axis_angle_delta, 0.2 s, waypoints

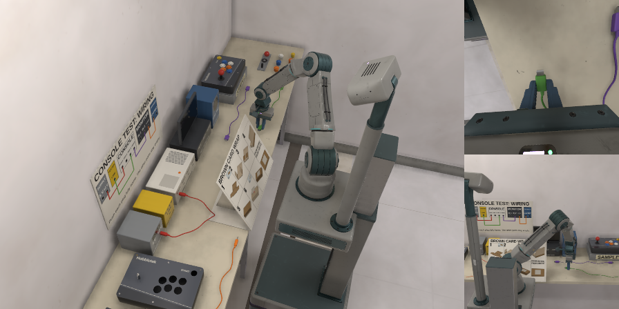R 405 -355 60, 0 0 -100, 100 -4 0, 17. Base. Camera 28 1195 1505, 22 -66 -72, -94 -33 1

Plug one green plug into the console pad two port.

position: 5.7 2.0 3.0; rotation: 0.00 -0.01 -1.00 10.2; gripper: 0.9
base: 0.0 0.0 0.0
